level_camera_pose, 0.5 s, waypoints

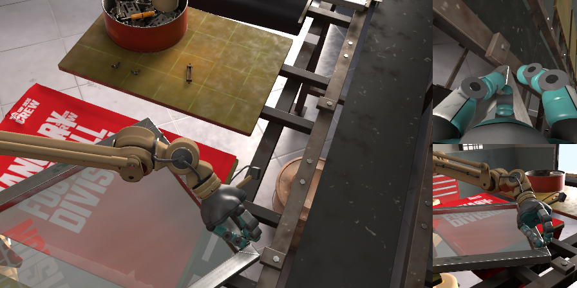R 119 948 442, 64 53 -56, -35 -44 -82, 17, tips 0 -11 118, 25 14 120, -15 9 123. Camera 1001, 5 81 58, 100 -6 0
R530737361564553444465456418017t500500500i500500500m500500500

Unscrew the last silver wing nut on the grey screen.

R530737360565553445466455417004t500502499i500500499m508495496
